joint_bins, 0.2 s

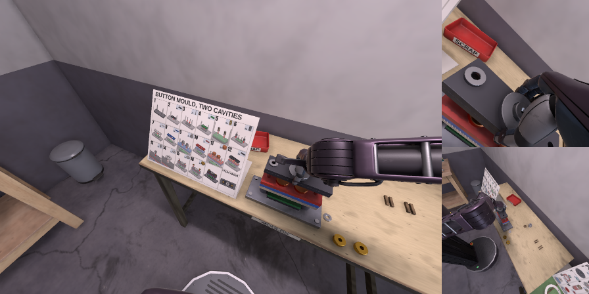R joints 118 30 -123 127 -121 66 -75, 461 -52 169, 0 0 -100, 100 1 0, 48, tips 14 9 105, 18 69 105, 3 70 105, -10 69 102, -23 65 91. Torso joints 677. Base. Camera 125 32 559, 63 30 -72, 43 -90 0

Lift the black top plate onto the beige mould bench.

133 128 127 128 132 126 127 103 127 128 128 128 128 128 128 128 128 128 128 128 128 128 128 127 128 128 128
